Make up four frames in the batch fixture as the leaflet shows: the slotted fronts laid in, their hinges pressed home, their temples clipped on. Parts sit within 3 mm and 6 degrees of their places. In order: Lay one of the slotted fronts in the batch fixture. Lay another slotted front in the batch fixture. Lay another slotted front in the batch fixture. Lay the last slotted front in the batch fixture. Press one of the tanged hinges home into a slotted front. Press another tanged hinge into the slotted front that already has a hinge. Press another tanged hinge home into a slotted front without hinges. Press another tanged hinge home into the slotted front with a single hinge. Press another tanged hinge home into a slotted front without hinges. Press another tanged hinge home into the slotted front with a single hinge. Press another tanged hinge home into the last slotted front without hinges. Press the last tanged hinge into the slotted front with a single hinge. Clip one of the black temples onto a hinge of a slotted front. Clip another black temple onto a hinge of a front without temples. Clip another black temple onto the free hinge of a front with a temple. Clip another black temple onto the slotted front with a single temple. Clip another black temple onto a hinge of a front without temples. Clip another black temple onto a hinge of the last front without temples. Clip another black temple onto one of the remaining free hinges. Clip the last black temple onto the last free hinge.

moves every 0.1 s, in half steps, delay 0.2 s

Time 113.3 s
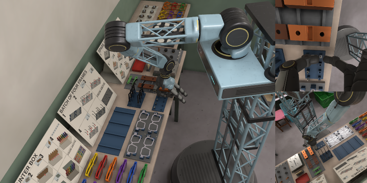C545 R521841580500600499596500472009t500483658i530625657m500515660r470625657e465686526

Rt500505500m500495500
hold
Rt500504500m500495500
Rt500504500m500495500
Rt500504500
Rt500501499i500498501m500497498r500498501
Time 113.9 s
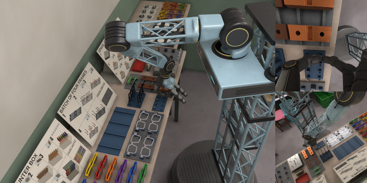C545 R521841579500600499596500472000t500487658i530625657m500510660r470625657e465686526

Rt500502498i500495504m500496497r500495505
Ri500493506r500493506
Rt500504498i500492506m500495498r500492506
Ri500492506m500494497r500492506
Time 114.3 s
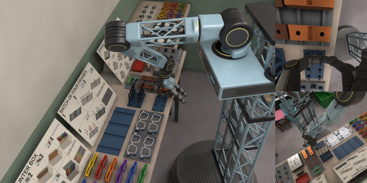C545 R521841580500600499596500472000t500489658i530622659m500508660r470623659e465686526

Ri500492506r500492506
Ri500492505r500492505
R500498500i500492505r500492505
R499492498i500492505r500492505
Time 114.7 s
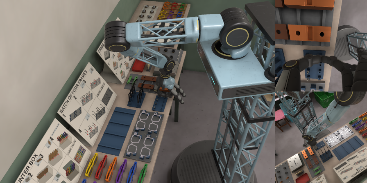C545 R521841579500600499596500472000t500489658i530613666m500508660r470614666e465686526

R500482497t500504497i500492505r500492505
R500472494i500492505r500492505
R499466490i500492504r500493503
R492472475
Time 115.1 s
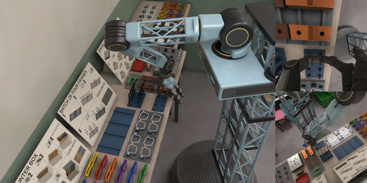C545 R520839579500600499596500472000t500489658i530604672m500508660r470604672e464684526

R484482458
R479490439i500497501r500497501
R475496426
R469500413
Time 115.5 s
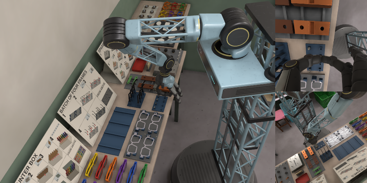C545 R519834575500600499596500472000t500489658i530596676m500508660r470597675e464678521

R465500406
R466498400e511462421
R467498399
R468498400
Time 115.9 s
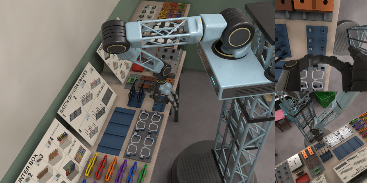C545 R513834558500600500596500472000t500489658i530594676m500508660r470595676e465673506

R471500400
R470496399
R470496402499500498500
R467498404
